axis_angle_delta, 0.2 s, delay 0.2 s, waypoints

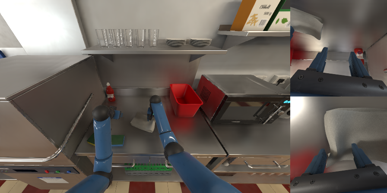R 663 -60 40, 9 2 -100, 20 98 4, 67. L 592 200 180, 68 -2 -73, 14 99 9, 57. Camera 118 0 664, 82 1 -58, 1 -100 0

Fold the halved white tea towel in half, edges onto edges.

right position: -0.1 -0.4 0.7; rotation: 0.26 -0.96 0.01 3.4; gripper: 8.0
left position: 0.1 0.1 0.0; rotation: -0.29 0.90 -0.33 0.3
